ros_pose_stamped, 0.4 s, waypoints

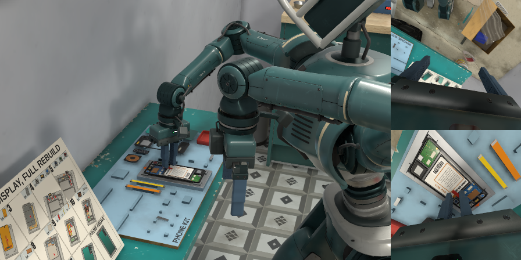R 394 -312 829, 0 0 -100, 82 57 0, 16. L 306 282 1098, 0 0 -100, 0 100 0, 110. Base. Camera 456 1147 1625, -8 -90 -43, -100 7 4
right_pose: {position: {x: 0.3945, y: -0.3123, z: 0.8290}, orientation: {x: 0.464, y: 0.886, z: 0.001, w: 0.002}}
right_gripper: {position: 0.0160}
left_pose: {position: {x: 0.3064, y: 0.2820, z: 1.0979}, orientation: {x: 0.000, y: -1.000, z: 0.000, w: 0.000}}
left_gripper: {position: 0.1100}
base: {forward: 0.0000, left: 0.0000, turn_left: 0.000}

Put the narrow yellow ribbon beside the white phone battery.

right_pose: {position: {x: 0.4246, y: -0.2795, z: 0.8351}, orientation: {x: 0.287, y: 0.958, z: -0.002, w: 0.001}}
left_pose: {position: {x: 0.3065, y: 0.2820, z: 1.0983}, orientation: {x: 0.000, y: -1.000, z: 0.000, w: 0.000}}
base: {forward: -0.0001, left: 0.0000, turn_left: 0.000}
